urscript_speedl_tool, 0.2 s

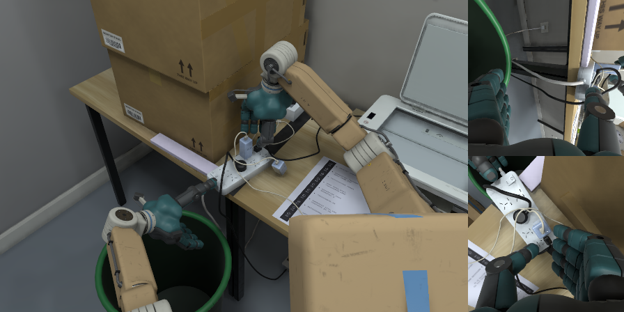R 71 772 897, -13 99 10, -12 -11 99, 27, tips 0 -28 180, 43 25 183, 14 25 183, -14 25 183, -43 25 183. L -113 923 726, 64 51 58, 38 -86 34, 156, tips 0 96 180, 43 -93 183, 14 -93 183, -14 -93 183, -43 -93 183. Camera 1632, -1 69 72, 100 1 0

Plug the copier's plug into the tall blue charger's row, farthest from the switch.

speedl(in_tool([-0.014, -0.051, -0.164, -0.13, 0.22, 0.32]), a=5) # right
rq_move(212) # right
set_thumb([0.000, 0.000, 0.000]) # right
set_index([0.000, 0.000, 0.000]) # right
set_middle([0.000, 0.000, 0.000]) # right
set_ring([0.000, 0.000, 0.000]) # right
set_little([0.000, 0.000, 0.000]) # right
speedl(in_tool([0.000, 0.000, 0.000, 0.00, 0.00, 0.00]), a=5) # left
rq_move(0) # left
set_thumb([0.000, 0.000, 0.000]) # left
set_index([0.000, 0.000, 0.000]) # left
set_middle([0.000, 0.000, 0.000]) # left
set_ring([0.000, 0.000, 0.000]) # left
set_little([0.000, 0.000, 0.000]) # left
